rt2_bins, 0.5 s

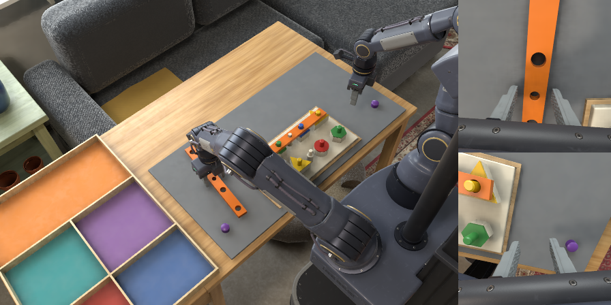R 387 -256 112, 0 1 -100, 32 -95 -1, 44. L 517 267 23, 0 0 -100, -11 -99 0, 50. Base. Camera -159 672 1233, 48 -34 -81, -65 -75 -7

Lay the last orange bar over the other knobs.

0 117 81 128 128 128 71 154 128 128 127 128 128 128 139 128 128 128
